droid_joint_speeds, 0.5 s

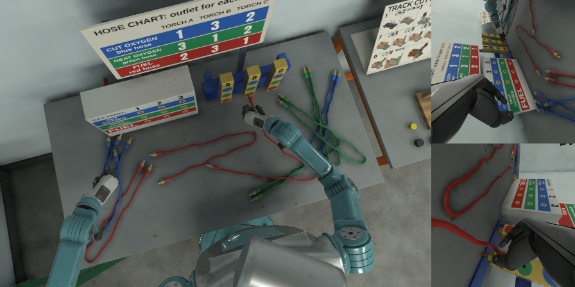R joints 30 26 -30 103 27 -52 -52, 584 -156 80, 72 -22 -66, 30 95 1, 11, tips 15 29 125, 15 65 125, 6 44 74. L joints 54 102 -48 126 90 -34 -45, 445 403 254, 56 30 -77, -47 88 0, 9, tips 15 -30 124, 15 -64 125, 6 -44 74. Torso joints 349. Base. Camera 264 85 1274, 18 -5 -98, -26 -96 0

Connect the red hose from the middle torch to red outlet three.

[-0.01, 0.21, -0.08, 0.38, 0.43, -0.15, -0.14, 0.90, 0.000, 0.000, 0.000, 0.000, 0.000, 0.000, 0.000, 0.000, 0.000, 0.00, 0.00, 0.00, 0.00, 0.00, 0.00, 0.00, 0.90, 0.000, 0.000, 0.000, 0.000, 0.000, 0.000, 0.000, 0.000, 0.000, 0.000, 0.000, 0.000, 0.000]
